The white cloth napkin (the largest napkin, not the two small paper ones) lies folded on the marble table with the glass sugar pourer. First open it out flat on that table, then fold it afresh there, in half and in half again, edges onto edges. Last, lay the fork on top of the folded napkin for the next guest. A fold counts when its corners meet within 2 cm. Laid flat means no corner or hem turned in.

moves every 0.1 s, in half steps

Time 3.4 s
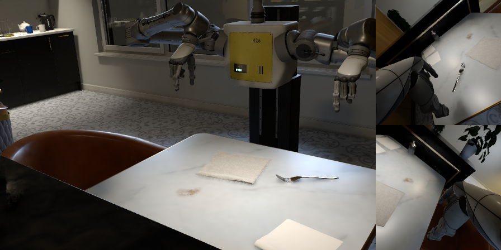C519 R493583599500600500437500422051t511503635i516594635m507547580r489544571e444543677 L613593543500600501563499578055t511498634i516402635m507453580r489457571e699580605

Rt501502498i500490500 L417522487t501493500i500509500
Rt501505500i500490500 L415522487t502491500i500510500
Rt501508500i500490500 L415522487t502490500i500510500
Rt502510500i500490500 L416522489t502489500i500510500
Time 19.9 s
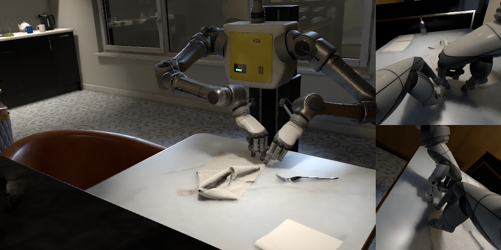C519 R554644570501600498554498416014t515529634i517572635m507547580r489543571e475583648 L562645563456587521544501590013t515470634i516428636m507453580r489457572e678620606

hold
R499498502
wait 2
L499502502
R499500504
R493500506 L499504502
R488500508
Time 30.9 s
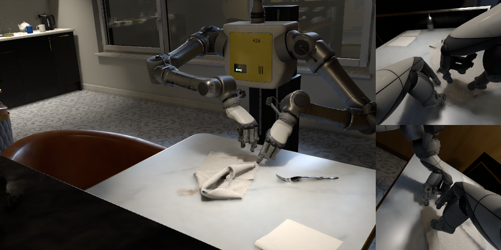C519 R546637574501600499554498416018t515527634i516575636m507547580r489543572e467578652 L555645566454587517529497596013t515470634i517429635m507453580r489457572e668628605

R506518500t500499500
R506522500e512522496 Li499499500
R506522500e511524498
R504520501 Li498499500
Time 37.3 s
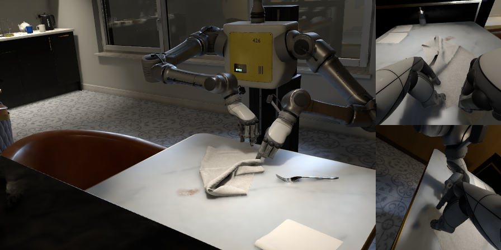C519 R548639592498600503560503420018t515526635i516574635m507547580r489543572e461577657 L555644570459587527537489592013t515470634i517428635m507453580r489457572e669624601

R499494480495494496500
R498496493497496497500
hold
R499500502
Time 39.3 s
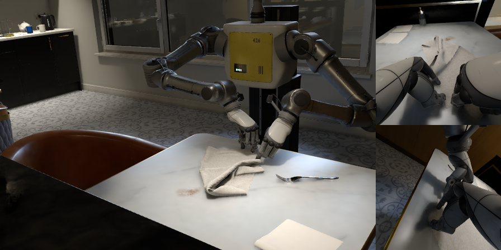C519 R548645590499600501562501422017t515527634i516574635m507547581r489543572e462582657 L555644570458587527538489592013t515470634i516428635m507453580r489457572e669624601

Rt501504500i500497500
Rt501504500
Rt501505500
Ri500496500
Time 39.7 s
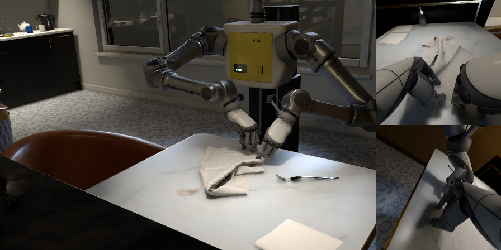C519 R548645590500600501562501422012t516532634i516573635m507547580r489543572e462582657 L555644570458587527538489592013t515470634i516428635m507453580r489457572e669624601

R499504504501500503500t501503500
Rt501504500i500496500
Ri500495500
Rt500503500 Li499497501
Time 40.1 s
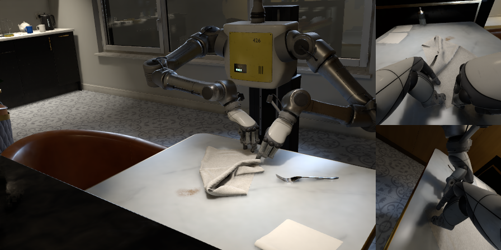C519 R549645590499600501562502422007t516536634i516572636m507547580r489543572e463582657 L555644570458587527538489592013t515470634i516428635m507453580r489457572e669624601

Rt501503500i501494500
Rt501503500i501493499
Rt501503500i501492499
Rt501503500i501492499
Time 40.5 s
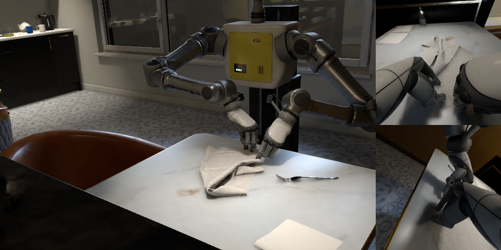C519 R549645590499600501562502422001t517540634i517567636m507547580r489543572e463582657 L555644570458587527538489592013t515470634i516428635m507453580r489457572e669624601

Rt501503501
Rt501503501i501493500
Rt501504500i501494500
Rt501506500i501492500
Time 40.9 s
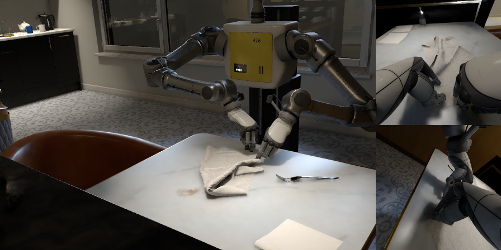C519 R549644590499600501562502422000t517544635i517564637m507547580r489543572e463582657 L555644570458587527538490592013t515470634i516428635m507453580r489457572e669624601

Rt501506500i501491499
Rt501505500i502489498
Rt501505498i502489497
Rt503523490i505473489m500500497r500500497
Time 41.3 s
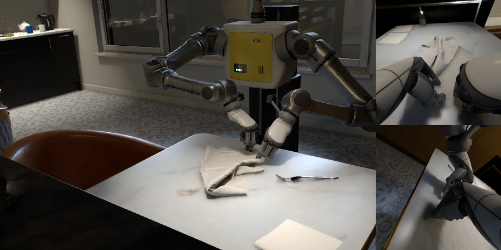C519 R548645590499600501562502422000t518548635i518559637m507547580r489543572e463582657 L555644570458587527538489592013t515470634i516428635m507453580r489457572e669624601

Rt505537480i508460478
R499500504t506543473i510453470m500500496r500500497
R499496504t506542474i510454471m500500497r500500497
R499484504t506541474m500500497r500500497
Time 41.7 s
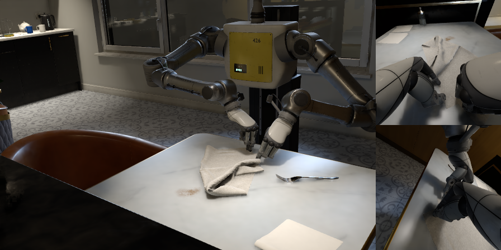C519 R548644590499600502562502422000t519551634i517559637m507547576r489543567e463582657 L555644570458587527538489592013t515470634i516429635m507453580r489457572e669624601

R497472501t506540475m500500497r500500497
R491462501t506540475m500500497r500501497
R480454501t506540475m500500497r500501497
R471450502t506540475m500500497r500501497
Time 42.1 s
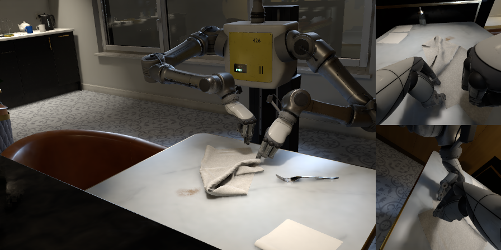C519 R546636590498600502562502422000t519551634i517559637m507547572r489544563e461577657 L555644570458587527538489592013t515470634i516429635m507453580r489457572e669624601

R469450503t500499499i501492498m500501498r500501499
R471458502t500497499i501493498m500500501r500500501
R480468503t500500498i501493498m500500503r500500503
R489482502t502511495i502487495m500500498r500501499
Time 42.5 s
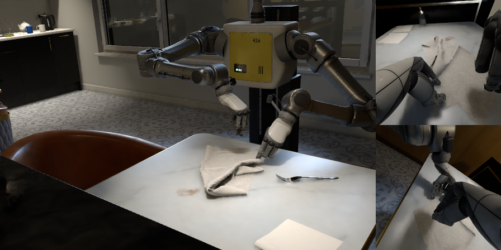C519 R540628590498600502562502422000t517544634i518556636m507547572r489545564e457572660 L555644570458587527538489592013t515470634i516429635m507453580r489457572e669624601

Rt501506497i501494498r500501497
Rt501503498i501497499
Rm500500501r500500501
Rm500500503r500499502
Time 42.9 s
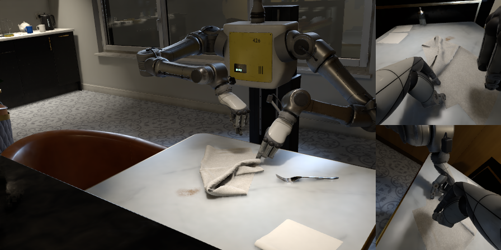C519 R540628590498600502562502422000t518544633i518557636m507548570r489546562e456571660 L555644570458587527538489592013t515470634i516429635m507453580r489457572e669624601

R501502503500504500500t500499500i500501500m500500504r500499503
R504504501498510499500t498489501i499511502m500499506r500499505
R507508503498518499500t497480500i498522501m500500507r500498507
R512512502498524499500t497481500i498520500m500500506r500499506
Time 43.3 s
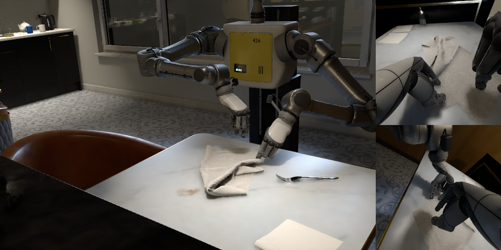C519 R541630590499600501555502416013t515530634i517572637m507547578r489543569e457571660 L555644570459587527538489592013t515470634i516429635m507453580r489457572e669624601

R512514502500530500500m500500502 Li499496500
R515516501500532500500t499496500m500500502
R515516501498532499500
R515516501497532501500m500500501
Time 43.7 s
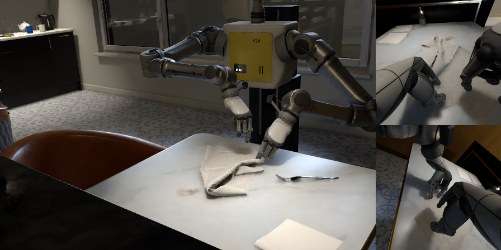C519 R544633590500600501534501406025t514523633i516580637m507547580r489544571e460572657 L555644570459587527538489592013t515470634i516428635m507453580r489457572e669624601

R512514502497532501500t500501501
R513514501497532501500 Li499497501
R515514501498532499500
R515514501498532499500e528524483
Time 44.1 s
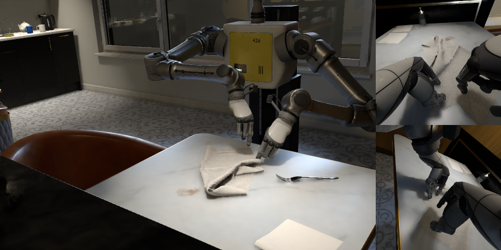C519 R547637589501600500512500401024t514523634i516580637m507547580r489544571e465575653 L555644570459587527538489592013t515470634i516428635m507453580r489457572e669624601

R512512502499526502500
R507510503499518502500
R504506501499510502500
Li499497501
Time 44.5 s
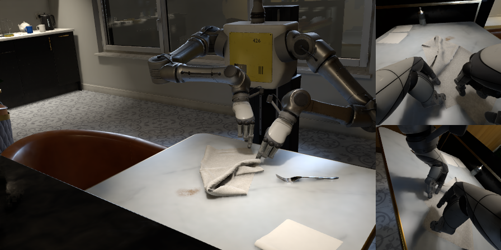C519 R549639589500600500500500400024t514524634i516580637m507547580r489544571e469578651 L555644570459587527538489592013t515470634i516428635m507453580r489457572e669624601

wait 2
Rt500501500i500497500
Ri500496499
Rt500502500i500498500 Li499496501
R499500502t500502500
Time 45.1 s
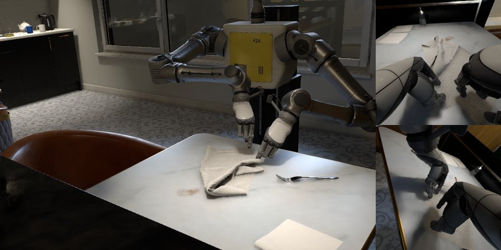C519 R549639589500600500500500400021t514525634i516578636m507547580r489544571e469578651 L555644570458587527538489592013t515470634i516429636m507453580r489457572e669624601

R499504502t500502500
R499508504
R500512504
R501516503
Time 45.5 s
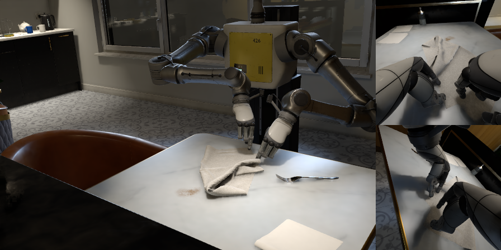C519 R549641590500600500500500400020t515526634i516578637m507547580r489544571e469579651 L555644570458587527538489592013t515470634i516429636m507453580r489457572e669624601

R499518502
R497516501
R499516504
R501514503
